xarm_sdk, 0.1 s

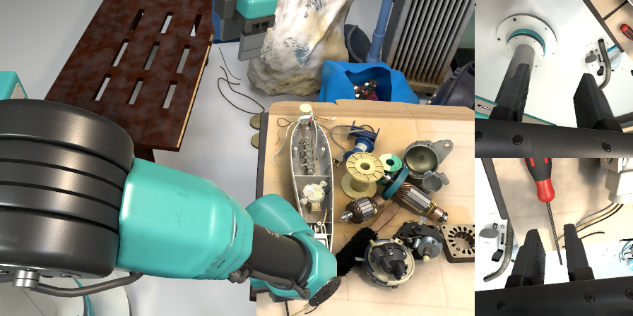R 664 -169 57, 16 1 -99, 99 6 16, 24. L 595 148 320, -12 -6 -99, 49 -87 0, 50. Camera 579 -504 807, 1 64 -77, 100 -2 0
right.set_servo_cartesian([663.9, -169.1, 57.5, 170.8, -0.1, 93.7])
right.set_gripper_position(217)
left.set_servo_cartesian([594.9, 148.1, 320.3, -179.9, 7.7, 29.2])
left.set_gripper_position(454)

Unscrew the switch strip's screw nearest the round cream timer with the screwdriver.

right.set_servo_cartesian([665.9, -170.1, 43.5, 170.8, -0.1, 93.2])
right.set_gripper_position(127)
left.set_servo_cartesian([595.0, 147.8, 320.2, -179.9, 7.7, 29.2])
